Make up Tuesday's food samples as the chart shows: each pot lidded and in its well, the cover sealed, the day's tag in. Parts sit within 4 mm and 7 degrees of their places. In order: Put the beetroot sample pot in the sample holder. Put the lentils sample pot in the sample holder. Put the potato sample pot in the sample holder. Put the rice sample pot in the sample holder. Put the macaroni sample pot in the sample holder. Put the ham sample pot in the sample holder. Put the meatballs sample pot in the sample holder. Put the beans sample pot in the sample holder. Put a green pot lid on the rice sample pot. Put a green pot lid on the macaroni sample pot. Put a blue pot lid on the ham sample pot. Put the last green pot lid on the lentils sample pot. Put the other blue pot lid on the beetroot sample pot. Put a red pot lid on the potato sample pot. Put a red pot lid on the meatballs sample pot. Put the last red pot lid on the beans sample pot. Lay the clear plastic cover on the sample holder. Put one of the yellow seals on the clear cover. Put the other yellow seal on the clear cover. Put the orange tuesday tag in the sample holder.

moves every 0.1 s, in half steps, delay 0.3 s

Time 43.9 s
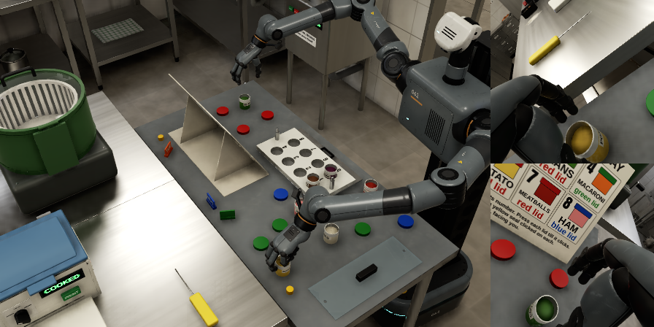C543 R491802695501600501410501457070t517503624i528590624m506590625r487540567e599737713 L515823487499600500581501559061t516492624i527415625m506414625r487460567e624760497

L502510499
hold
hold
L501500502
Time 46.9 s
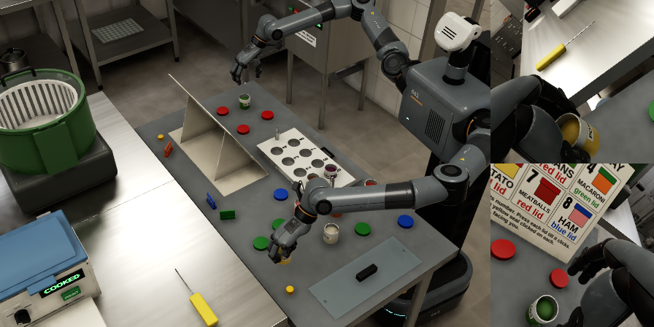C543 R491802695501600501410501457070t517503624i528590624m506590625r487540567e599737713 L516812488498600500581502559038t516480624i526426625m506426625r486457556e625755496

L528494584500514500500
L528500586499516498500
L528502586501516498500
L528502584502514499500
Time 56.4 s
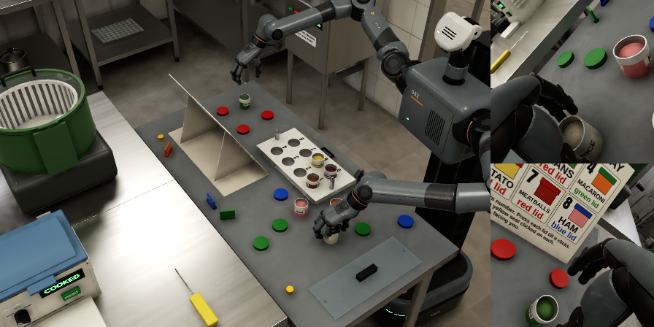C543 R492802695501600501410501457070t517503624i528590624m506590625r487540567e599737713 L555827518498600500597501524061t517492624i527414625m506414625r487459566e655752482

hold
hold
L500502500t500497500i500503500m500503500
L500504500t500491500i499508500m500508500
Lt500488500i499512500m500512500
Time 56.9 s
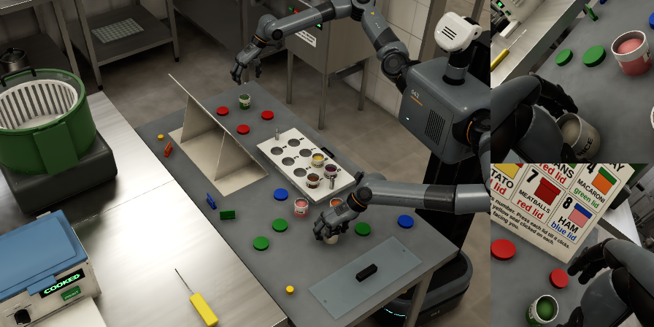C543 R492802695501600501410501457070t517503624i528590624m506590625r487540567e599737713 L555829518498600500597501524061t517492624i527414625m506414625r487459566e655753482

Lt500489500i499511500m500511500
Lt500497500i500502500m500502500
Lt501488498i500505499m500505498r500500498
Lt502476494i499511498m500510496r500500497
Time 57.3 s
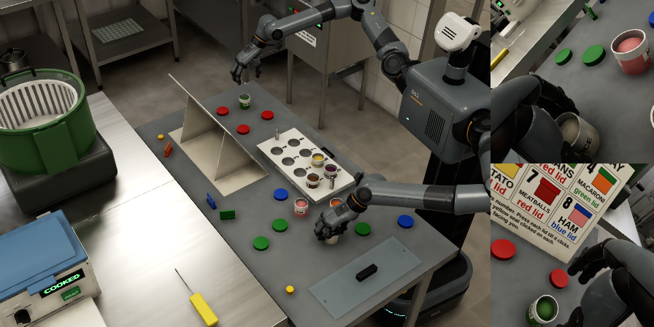C543 R492802695501600501410501457070t517503624i528590624m506590625r487540567e599737713 L555829518498600500597501524044t517483624i526423625m506423625r487459566e654753482

Lt502471492i499515497m500514496
Lt502474493i499514497m500512496r500500497
Lt502474493i499516497m500515496r500500497
Lt502476494i499515497m500513497
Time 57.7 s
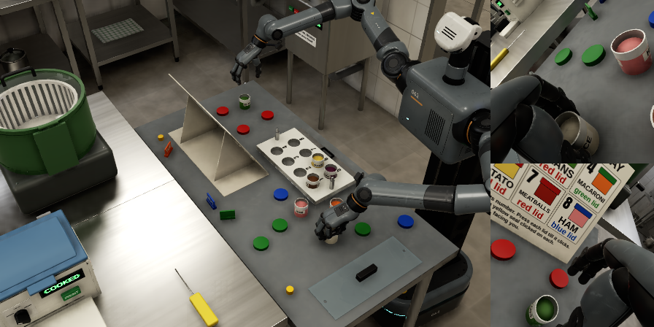C543 R492802695501600501410501457070t517503624i528590624m506590625r487540567e599737713 L555829518498600500597501524037t517479623i526425625m506426624r487459564e654753482

Lt502478495i499513498m500512497r500500497
Lt502480495i499511498m500510497
Lt502483496i499510498m500509497r500499497
L500496500t501486497i499508498m500507498
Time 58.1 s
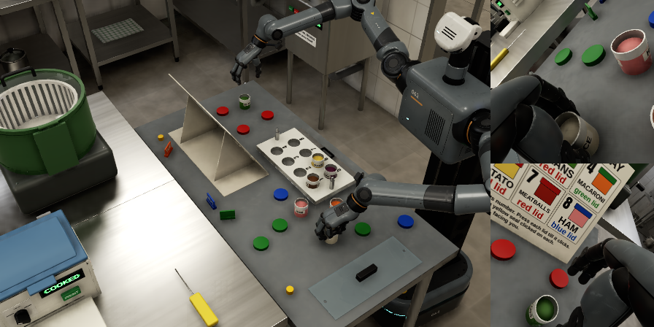C543 R492802695501600501410501457070t517503624i528590624m506590625r487540567e599737713 L555829518498600500597501524037t517480623i526426625m506426624r487459561e654753482

L502480499t501487498r500499498
L501458498i499508499r500499498
L499438498t502485497
L499428504t502483497m500507498r500499499
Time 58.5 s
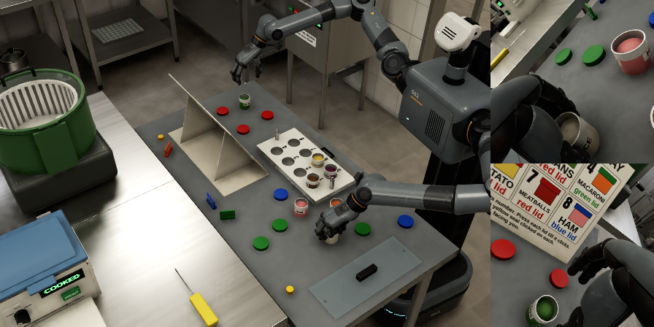C543 R491802695501600501410501457070t517503624i528590624m506590625r487540567e599737713 L555829518499600500597501524038t517480623i526426624m506426624r487458558e654753482

L498424517
L494430533500502500500t501484497e492472508
L486454557500506500500e470478512
L479476578500510500500
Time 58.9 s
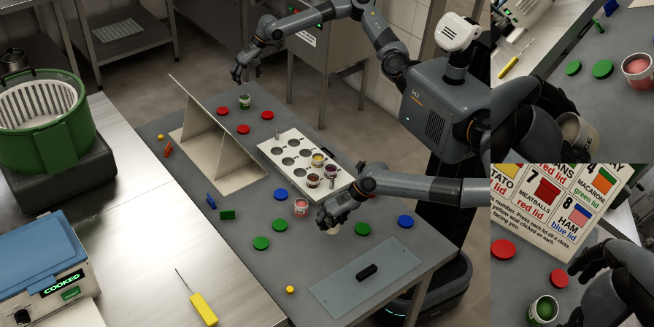C543 R492802695501600501410501457070t517503624i528590624m506590625r487540567e599737713 L555816518498600500597502524038t517480624i526426625m506426624r486457556e657749482

L474494585500510500500
L474498585500510500500t501486497
L476500585500510500500
L476498585500510500500
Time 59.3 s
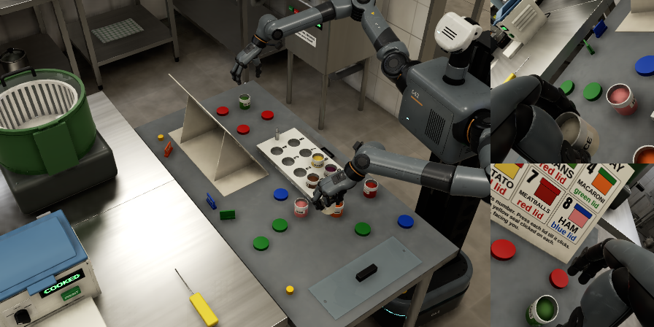C543 R492802695500600501410501457070t517503624i528590624m506590625r487540567e599737713 L552807531498600500598502519038t517480624i526426625m506426624r486457556e651745484

L476498585500510500500
L476498583501510502500
L476500583501510502500t502484497
L476500583500510500500e444494546
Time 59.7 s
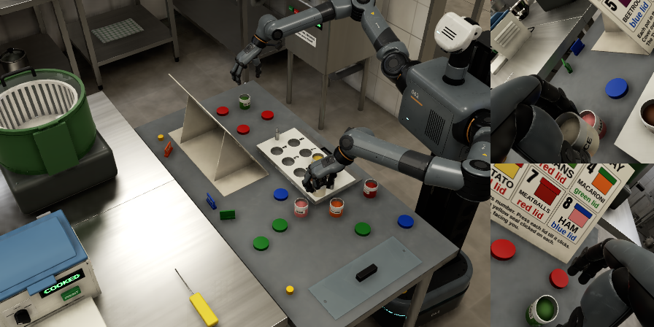C543 R492802695500600501410501457070t517503624i528590624m506590625r487540567e599737713 L547807550499600500599501512038t517481623i526426625m506426624r486457556e638746490

L478498584500510500500
L478496584501510502500
L478500584501510502500
L477510580501510502500
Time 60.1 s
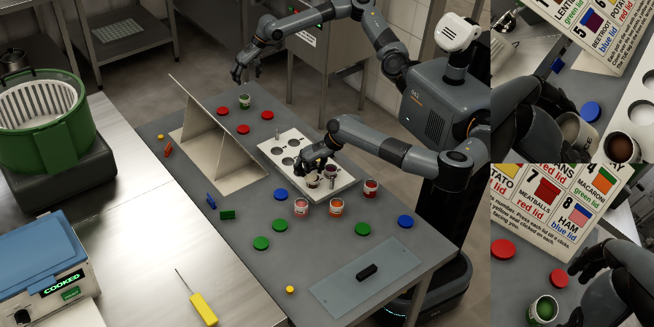C543 R492802695501600501410501457070t517503624i528590624m506590625r487540567e599737713 L541807567499600500600501504038t517480623i526426625m506426624r486457556e625746498

L482528558
L491544535500504500500
L498546515
L501538502
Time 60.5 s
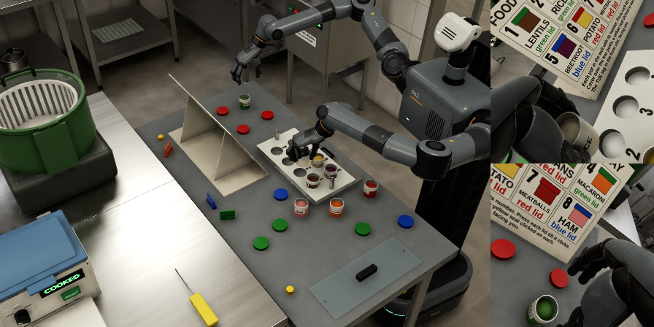C543 R492802695500600501409501457070t517503624i528590624m506590625r487540567e599737713 L537808585498600500600502497038t517480623i526426625m506427624r486457556e614746510

L501528498
L502520501502500501500
L502512501
L502506499
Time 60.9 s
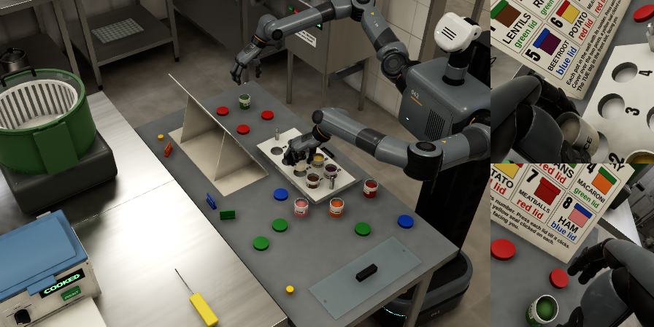C543 R491802695501600501410501457070t517503624i528590624m506590625r487540567e599737713 L536817588498600500600502496038t517480623i526426625m506427624r486457556e611750514

L499502498
hold
hold
hold
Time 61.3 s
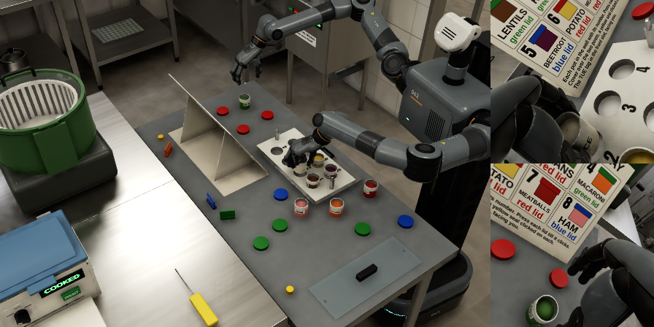C543 R491802695501600501410501457070t517503624i528590624m506590625r487540567e599737713 L536820588498600501600502496038t517480623i526426625m506427624r486457556e610752513

L502502499
L502504499
L502508499
L502510499
L502512499
L501512502
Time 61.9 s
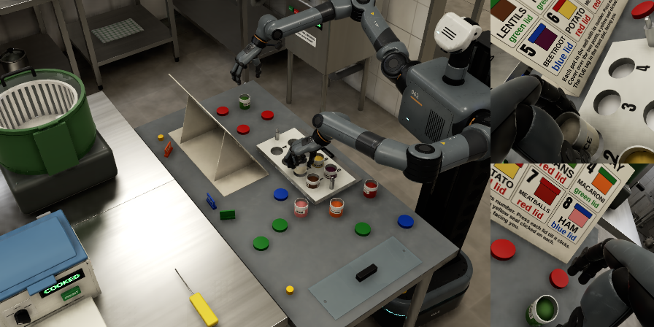C543 R491802695501600501410501457070t517503624i528590624m506590625r487540567e599737713 L536821588498600501600502496038t517480623i526426625m506427624r486457556e610752513

L501510502
L500510500
L500510500
L499508498
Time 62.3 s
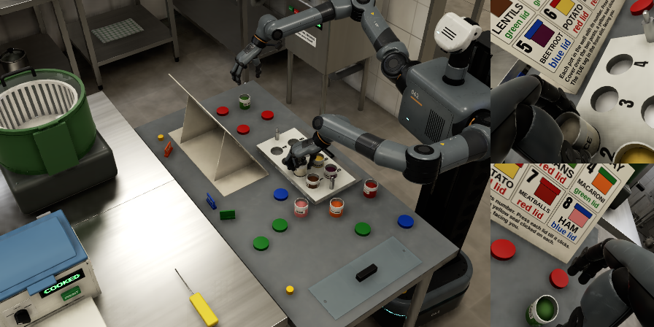C543 R491802695501600501410501457070t517503624i528590624m506590625r487540567e599737713 L536823588498600501600502496038t517480623i526426625m506427624r486457556e610753513

L499506498
L500506500
L502506499
L502504499
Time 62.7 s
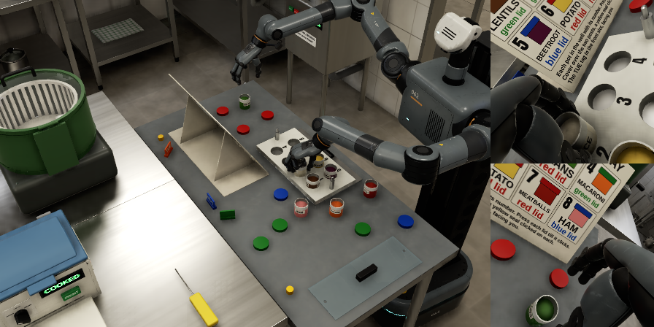C543 R491802695501600501410501457070t517503624i528590624m506590625r487540567e599737713 L536825588498600501600502496038t517480623i526426625m506427624r486457556e610754514

L502502499
hold
L500500500
hold
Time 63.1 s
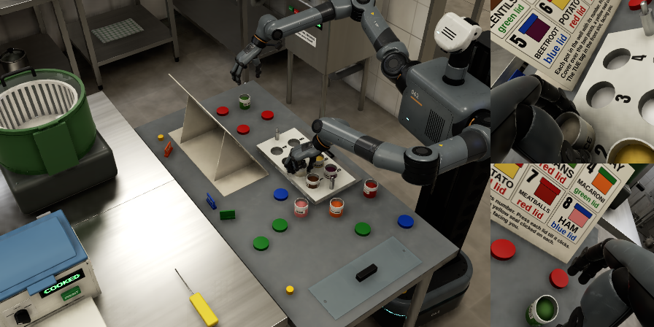C543 R491802695501600501410501457070t517503624i528590624m506590625r487540567e599737713 L536827588498600501600502496038t517480623i526426625m506427624r486457556e610755514

hold
Lt501491498i500505499m500504499
Lt500498500i500501500m500501500
Lt500501500i500499500m500499500
Lt500501500i500498500m500498500
Lt500502500i500498500m500498500
Lt500502500i500497500m500497500
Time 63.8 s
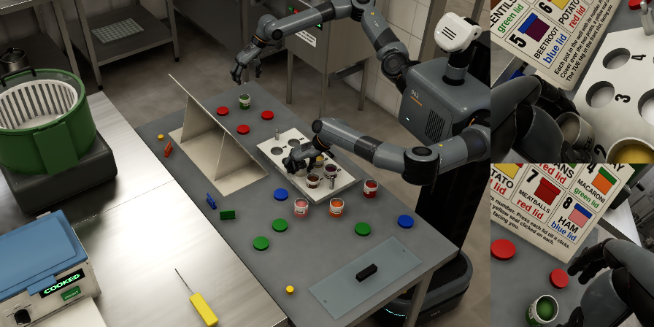C543 R491802695501600501410501457070t517503624i528590624m506590625r487540567e599737713 L536827588498600501600502496039t517482624i526425625m506426624r486457556e610755514

Lt500506500i501494500m500494500r500501503
Lr500501505
Lr500500506
Li500499500r500501505
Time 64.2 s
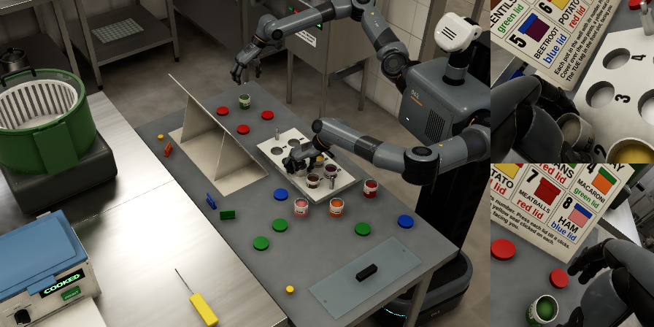C543 R492802695501600501410501457070t517503624i528590624m506590625r487540567e599737713 L536827588498600501600502496044t517484624i526422625m506423625r486457556e610755514

L500494500r500501505
L500474500
L502452499r500501503
L501434498
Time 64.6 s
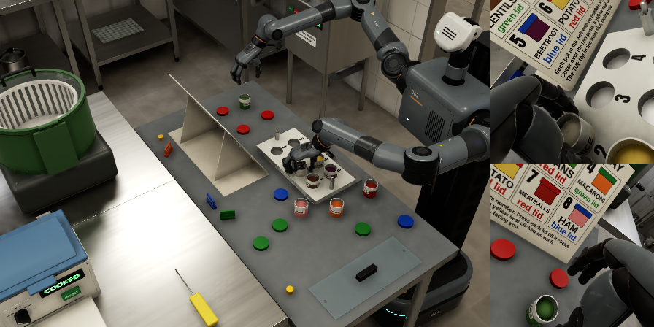C543 R491802695501600501410501457070t517503624i528590624m506590625r487540567e599737713 L536827588498600501600502496054t517488624i527418625m506418625r487458563e610755514

L506428490
L517432471499498498500
L529448451499496498500t500504500i500496500m500496500
L541474436500496500500
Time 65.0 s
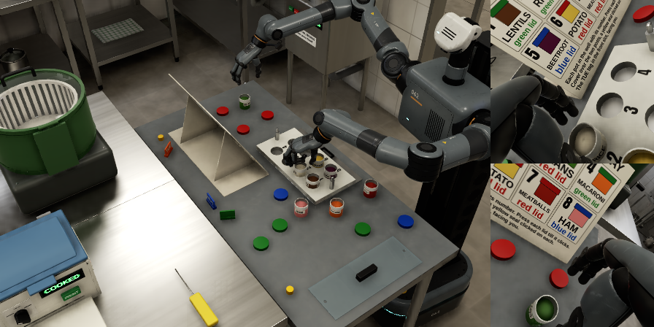C543 R492802695501600501410501457070t517503624i528590624m506590625r487540567e599737713 L536816588498600501600502496054t517489624i527418625m506418625r487460566e611751513

L547494428500496500500
L550502423499494498500
L548502423499494498500m500499500
L548502423499494498500
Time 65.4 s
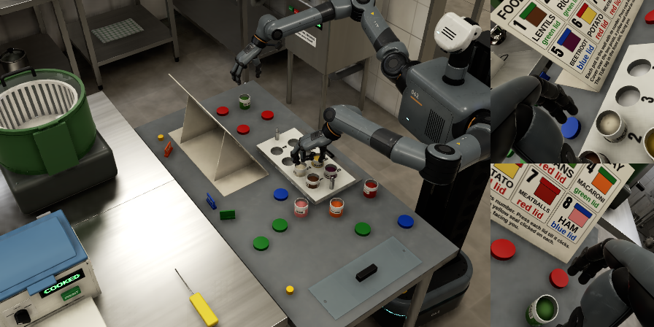C543 R491802695501600500410501457070t517503624i528590624m506590625r487540567e599737713 L543807577498600501600502499060t517492624i527415625m506415625r487460566e619745505

L551502425499494498500
L551502425499494498500
L546514430
L537538443500496500500
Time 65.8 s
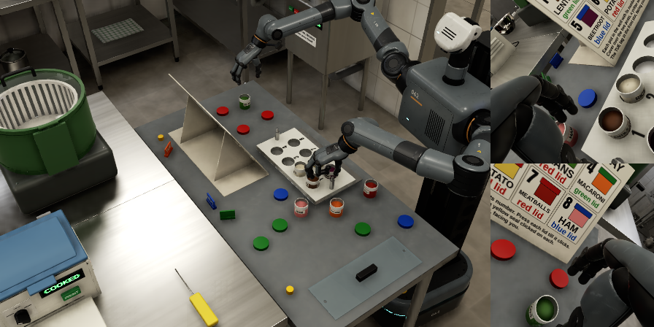C543 R491802695501600500410501457070t517503624i528590624m506590625r487540567e599737713 L554807560498600501600502503062t517493624i527414625m506414625r487460566e633745493

L527558460
L511568481
L500564494
L498550501e483514505
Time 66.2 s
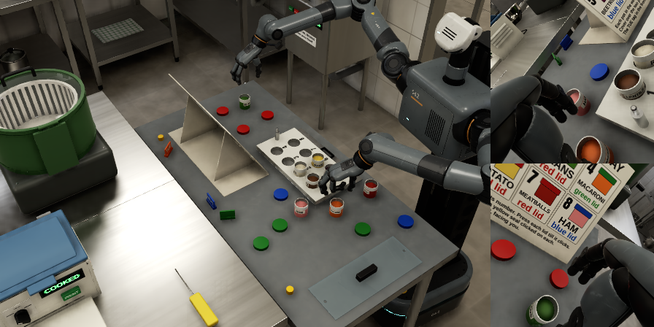C543 R492802695501600500410501457070t517503624i528590624m506590625r487540567e599737713 L563813546498600501600502507062t517493624i527414625m506414625r487460566e649746485

L498536501
L498526501
L498520501
L498514501
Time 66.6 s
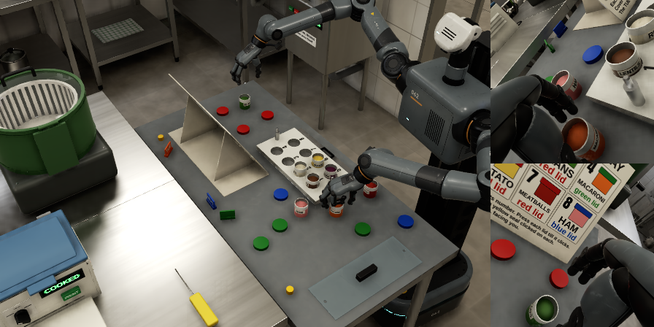C543 R491802695501600501410501457070t517503624i528590624m506590625r487540567e599738713 L563825545498600501600502507062t517493624i527414625m506414625r487460566e649750484

L499508498
hold
hold
hold
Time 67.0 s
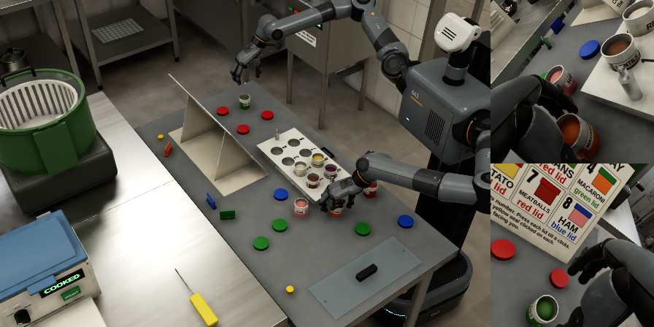C543 R492802695501600501410501457070t517503624i528590624m506590625r487540567e599738713 L563829545498600501600502507062t517493624i527414625m506414625r487460566e647752484

Lt500495500i500504500m500504500
L500502500t500489500i499509500m500510500
Lt500488500i499511500m500512500
Lt500489500i499511500m500511500
Lt500495499i500503499m500502499
Lt501485497i500506498m500506498r500500498
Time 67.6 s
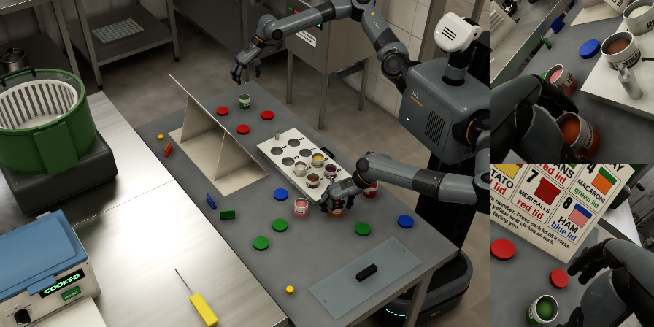C543 R492802695501600501410501457070t517503624i528590624m506590625r487540567e599738713 L563829545498600501600502507054t517489624i527418625m506418625r487460566e647752484

Lt502474493i499511497m500510496r500500497
Lt503472492i499514497m500513496
Lt503472492i499516497m500515496r500500497
Lt503473493r500500497
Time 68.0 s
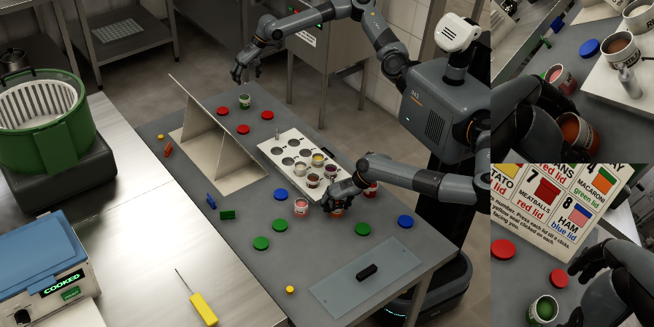C543 R492802695501600501410501457070t517503624i528590624m506590625r487540567e599738713 L563829545498600501600502507039t517481623i526424624m506425624r487460566e647752484

Lt503475493i499515497m500514496
Lt503477494i499513498m500512497r500500497
Lt503480495i499510498m500510497
Lt503482497i499509499m500509498r500499497
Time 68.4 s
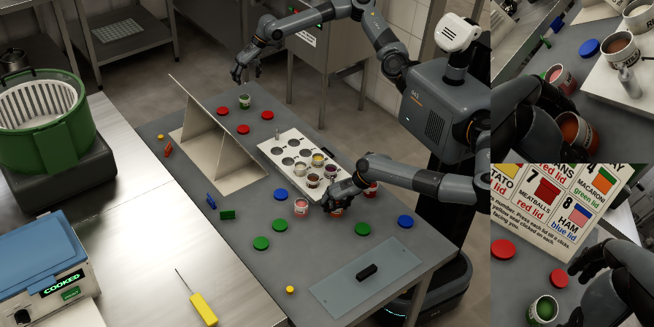C543 R492802695501600501410501457070t517503624i528590624m506590625r487540567e599738713 L563829545498600501600502507037t516479623i526425624m506426624r487460562e647752484

Lt502484497m500508498
Lt502485497i499508499r500499498
Lt501486497m500507498r500499499
Lt501487498i499507499r500499499
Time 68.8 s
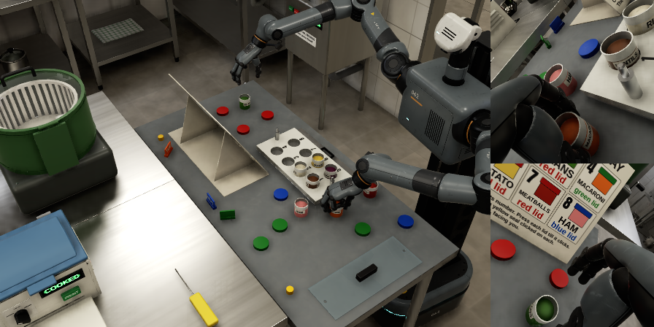C543 R491802695501600501410501457070t517503624i528590624m506590625r487540567e599738713 L563829545498600501600502507037t517480623i526425625m506426624r487459559e647752484

Lr500499499
Lt501485497r500499499
hold
L500490500
L501470502
L501450502
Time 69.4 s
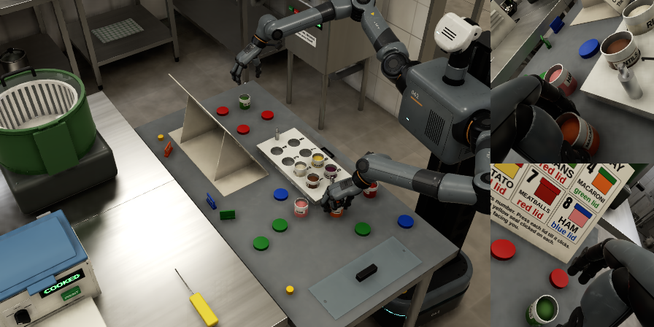C543 R492802695501600501410501457070t517503624i528590624m506590625r487540567e599738713 L563829545498600501600502507038t517480624i526425625m506426624r486458557e647752484

L502432501
L500420506
L492418518
L480432534499502498500
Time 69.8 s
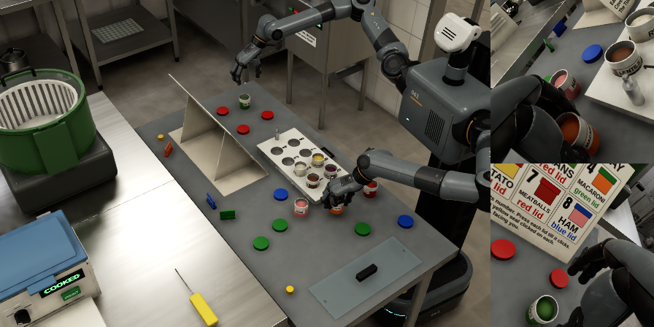C543 R491802695501600501410501457070t517503624i528590624m506590625r487540567e599738713 L563824545498600501600502507038t516480623i526425625m506426624r486457556e648750484

L463460557499504498500
L450486571500506500500
L447498576e418496544
L447500576500504500500
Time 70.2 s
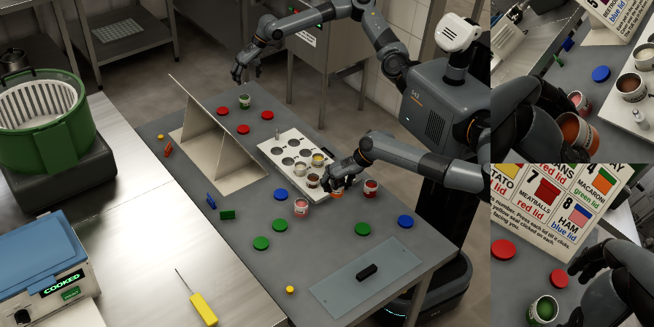C543 R492801695500600501410501457070t517503624i528590624m506590625r487540567e599738713 L561807549498600501600502506038t516480623i526425625m506426624r486457556e648744486

L449500575501506502500
L451498575501506502500
L451500575501506502500
L451502575501506502500
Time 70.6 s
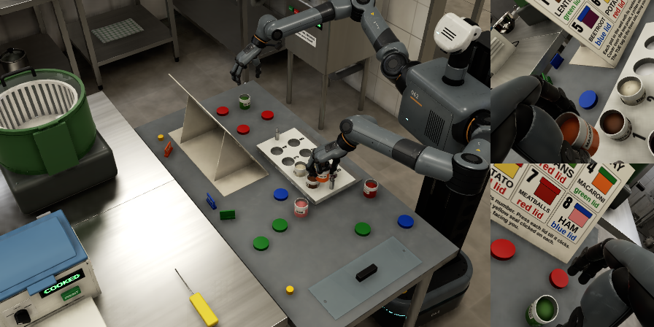C543 R491802695501600501410501457070t517503624i528590624m506590625r487540567e599738713 L550806565499600501600501503038t516480623i526425625m506426624r486457556e630744495

L450502577501506502500
L450500577501506502500
L450498579501506502500
L450498579501504502500
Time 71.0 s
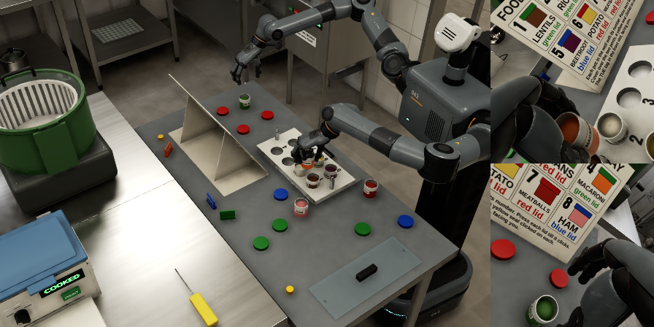C543 R491802695500600501410501457070t517503624i528590624m506590625r487540567e599738713 L540806581499600501600501498038t516480623i526425625m506426624r486457556e616745507

L450496579501504502500
L450500579501506502500
L452506578501506502500
L457518567501506502500
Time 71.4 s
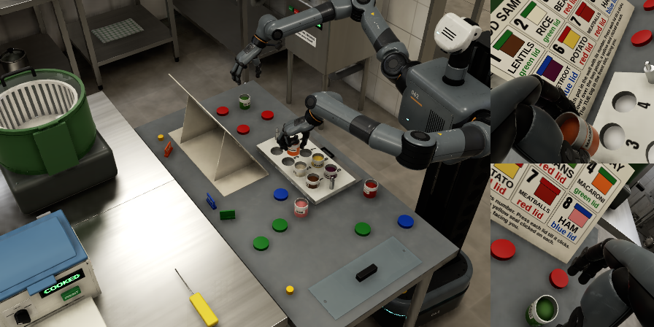C543 R491802695500600501410501457070t517503624i528590624m506590625r487540567e599738713 L529806598499600501600501494038t516480623i526425625m506426624r486457556e606747524

L472536542t503485497i499508498
L484550519
L493548504
L498536499t502484497
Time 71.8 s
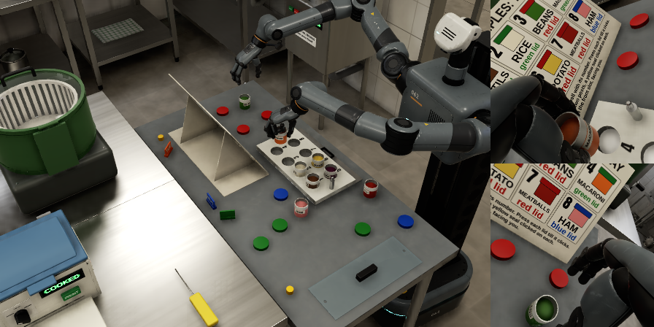C543 R491802695500600501409501457070t517503624i528590624m506590625r487540567e599738713 L519808614500600500599500490037t516480623i526425625m506426624r486457556e600751542

L500524500t501483496i499509499m500508498
L500514500501500502500
L502510499
L501506498
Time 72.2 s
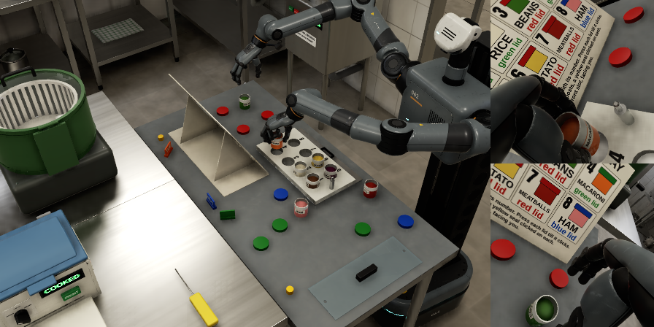C543 R491802695501600501410501457070t517503624i528590624m506590625r487540567e599738713 L517817617499600501599501489037t518480623i526425624m506426624r486457556e599756546

L499502498
hold
Lt501485497
hold
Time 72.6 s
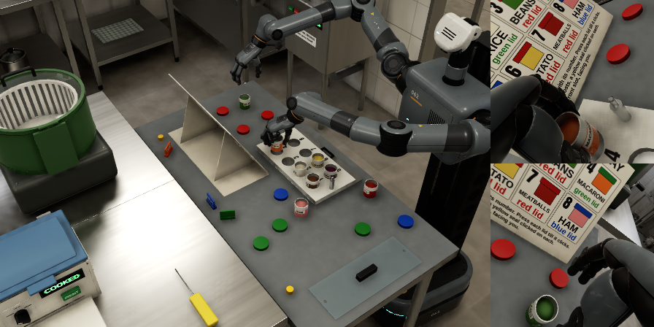C543 R491802695501600501410501457070t517503624i528590624m506590625r487540567e599738713 L517820617498600501599502489037t517480623i526425625m506426624r486457556e599757546

L502500499
L502504499
L502508499
L502510499
L502510499
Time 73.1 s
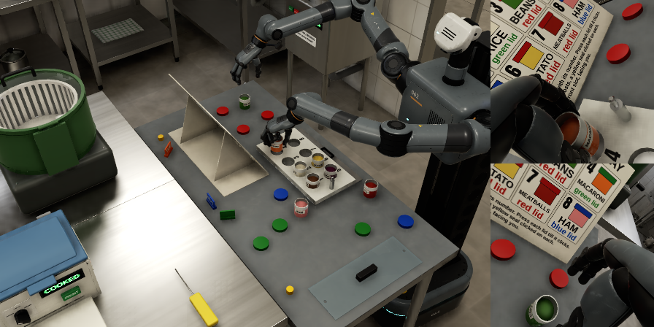C543 R491802695501600501410501457070t517503624i528590624m506590625r487540567e599738713 L517820617498600501599502489037t517480623i526425625m506426624r486457556e599758546

L500510500
L500510500
L502510499i500508498m500507498
L502510499
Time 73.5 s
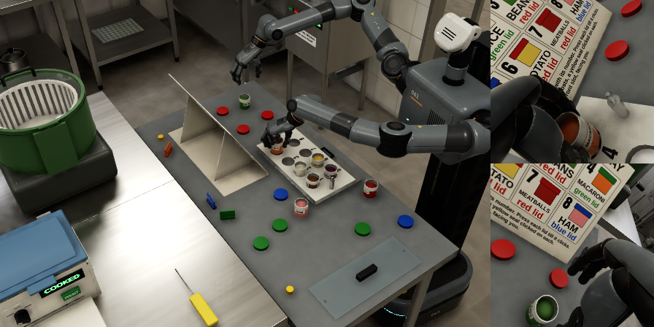C543 R491802695501600501410501457070t517503624i528590624m506590625r487540567e599738713 L517822617498600501599502489037t517480623i526425625m506426624r486457556e599758546

L500510500
L500510500
L500508500t501484497i499509499m500508498
L500506500
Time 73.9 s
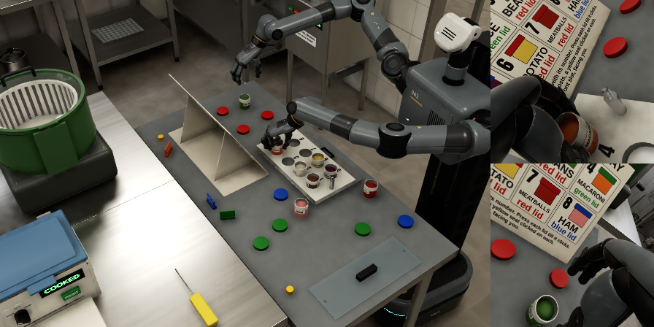C543 R491802695501600501410501457070t517503624i528590624m506590625r487540567e599738713 L517825617498600501599502489037t517480623i526425624m506426624r486457556e599759546

L500504500
hold
hold
L500500500t502485497i500508499m500507498
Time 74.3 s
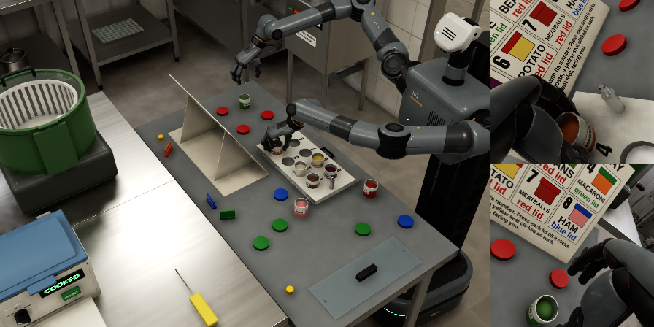C543 R491802695501600501410501457070t517503624i528590624m506590625r487540567e599738713 L517827617498600501599502489037t516480623i526426625m506426624r486457556e598760546

Lt501493499i500504499m500503499
L502500499t500501500i500499500m500500501
Lm500499500
Lt500501500i500498500m500498500
Lt500502500i500498500m500498499
Lt500503500i500497500m500497500
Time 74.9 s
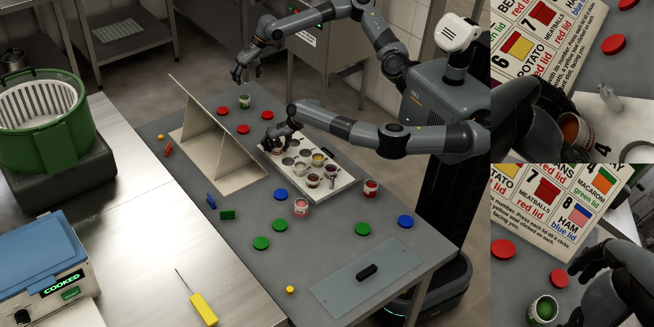C543 R491802695501600501410501457070t517503624i528590624m506590625r487540567e599738713 L517827617498600501599502489040t516481624i526425625m506425625r486457556e598761546

Lt500507500i501494500m500494500r500502504
Li500496500r500503506
Lt500504500i500497500r500502508
hold
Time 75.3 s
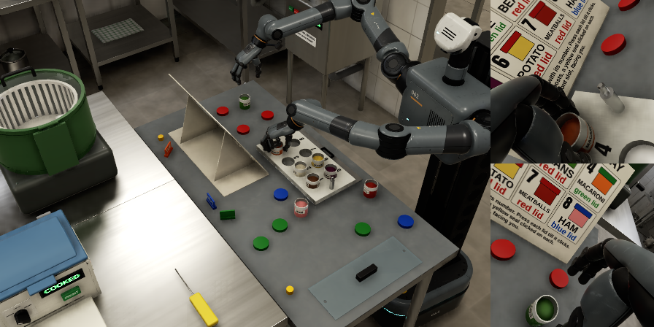C543 R491802695501600501410501457070t517503624i528590624m506590625r487540567e599738713 L517827617498600501599502489045t516484624i526422625m506423624r486457556e598761546

L499488498r500500504
L501468498
L502444499r500500502
L502428499
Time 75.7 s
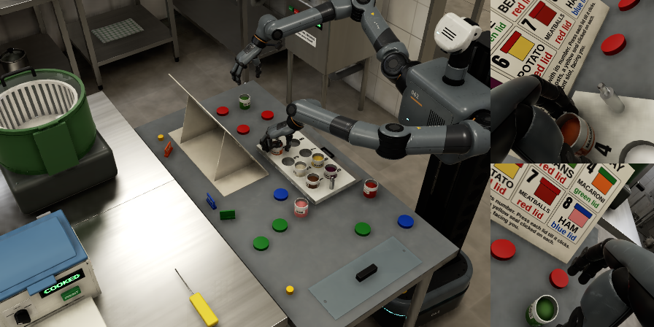C543 R491802695501600501410501457070t517503624i528590624m506590625r487540567e599738713 L517827617498600501599502489054t516489624i527418625m506418624r487460564e598761546

L506430482
L513444455500498500500
L519464429500496500500t501504500i500496500m500496500
L522484416499496498500
